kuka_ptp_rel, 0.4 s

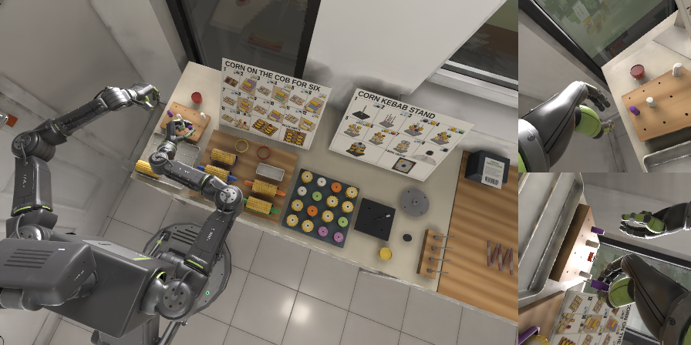R joints 74 7 -94 89 4 -76 20, 594 44 115, 73 -49 -47, 56 83 1, 10, tips 14 34 124, 24 61 126, 6 57 125, -10 40 60, -21 40 55. L joints 81 40 -83 79 58 -61 46, 646 230 119, 1 -2 -100, -100 -2 -1, 26, tips 14 -26 125, 23 -68 125, 6 -67 125, -10 -40 66, -22 -39 60. Torso joints 352. Base. Camera 241 -380 1159, 25 9 -96, 33 -94 0

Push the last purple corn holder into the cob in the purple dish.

R: PTP_REL {A1 -1.56, A2 7.13, A3 7.52, A4 6.75, A5 5.50, A6 -0.87, A7 4.50}
R: GRIP(0.0)
R: SET_thumb({thumb_x 0.6, thumb_y 1.0, thumb_z -0.6})
R: SET_index({index_x -0.1, index_y -1.1, index_z -0.4})
R: SET_middle({middle_x 0.2, middle_y -1.2, middle_z -0.9})
R: SET_ring({ring_x 0.0, ring_y 0.5, ring_z -1.3})
R: SET_little({little_x -0.6, little_y 1.1, little_z -2.6})
L: PTP_REL {A1 0.71, A2 -1.26, A3 -1.32, A4 0.61, A5 -2.85, A6 -1.84, A7 0.55}
L: GRIP(26.5)
